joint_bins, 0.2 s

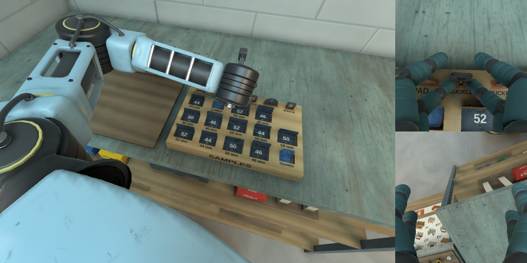R joints 102 91 -73 123 107 -114 -54, 332 -371 186, 0 0 -100, 0 100 0, 112, tips 19 -66 131, 19 66 131, -19 66 131, -19 -66 131. L joints 86 50 -95 125 -142 91 9, 520 198 63, 67 26 -70, 37 -93 1, 29, tips 19 22 131, 19 -23 131, -19 -14 131, -19 15 131. Torso joints 576. Base. Head 36 56. Camera 110 41 464, 45 33 -83, 59 -81 0

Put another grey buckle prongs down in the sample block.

128 128 128 128 128 128 128 255 128 128 128 128 128 128 128 128 128 128 128 128 128 128 128 128 128 128 128 71 128 130 128 128 126 128 128 122 129 128 135 130 128 128 128 128 128 128
